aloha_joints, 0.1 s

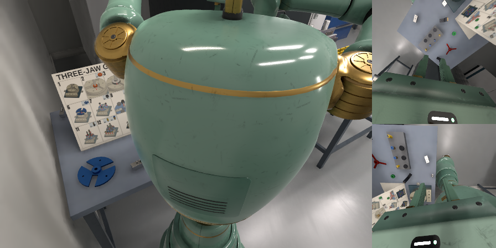R joints 104 24 -83 123 -115 116 90, 312 -57 322, 0 -1 -100, -48 -88 1, 43. L joints 125 21 -106 88 153 -107 84, 461 84 395, 0 0 -100, 21 98 0, 29. Torso joints 418. Base. Camera -406 -54 685, 71 23 -67, 30 -95 0
[2.186, 0.367, -1.844, 1.539, 2.671, -1.866, 1.474, 0.26, 1.809, 0.422, -1.451, 2.153, -2.006, 2.024, 1.576, 0.39, 0.418, 0.000, 0.000, 0.000]

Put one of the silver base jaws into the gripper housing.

[2.198, 0.445, -1.859, 1.627, 2.663, -1.853, 1.498, 0.31, 1.810, 0.417, -1.450, 2.151, -2.006, 2.025, 1.578, 0.39, 0.418, 0.000, 0.000, -0.001]
